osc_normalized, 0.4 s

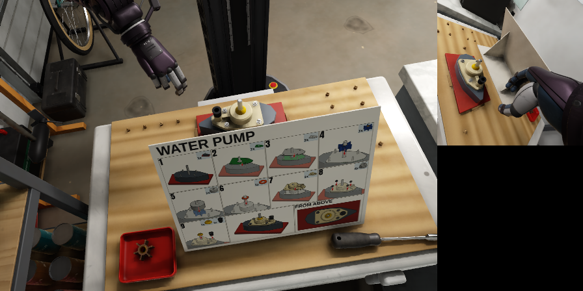R 389 -335 218, 9 2 -100, 93 36 9, 36, tips 13 15 104, 20 64 105, 5 64 105, -8 34 55, -18 33 50. Base. Camera 850 -339 737, -46 7 -88, 35 93 -11

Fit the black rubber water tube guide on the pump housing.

[-0.004, -0.008, 0.007, 0.000, 0.000, 0.000, 0.10, 0.000, 0.000, 0.000, 0.000, 0.000, 0.000, 0.000, 0.000, 0.000, 0.000, 0.000, 0.000, 0.000, 0.000, 0.000, 0.000, 0.000, 0.000]
